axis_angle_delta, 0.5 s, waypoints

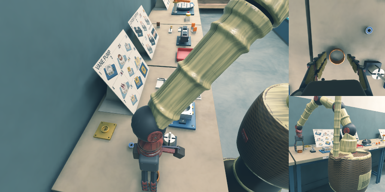R 613 250 37, 0 -1 -100, 0 -100 1, 76. Camera 585 487 613, 11 -73 -67, -99 -11 -4

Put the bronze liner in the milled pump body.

position: 0.0 0.0 0.0; rotation: 0.53 -0.80 0.27 0.1; gripper: 5.0
